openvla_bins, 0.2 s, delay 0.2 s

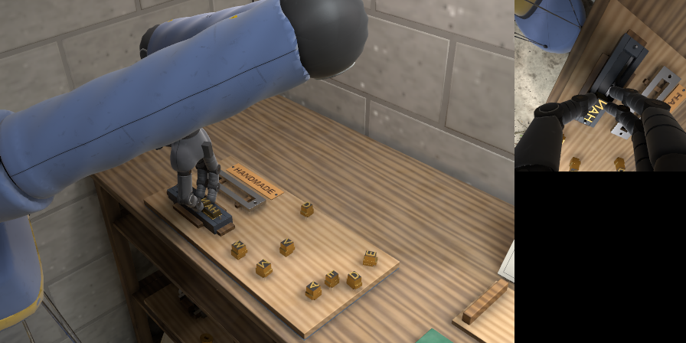R -123 59 1272, 11 79 60, 36 -60 71, 16, tips 0 -18 176, 15 24 178, -15 18 179. Camera 829, -6 -82 -57

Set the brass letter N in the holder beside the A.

128 121 123 128 128 128 44 128 125 128 128 130 128 128 131 127
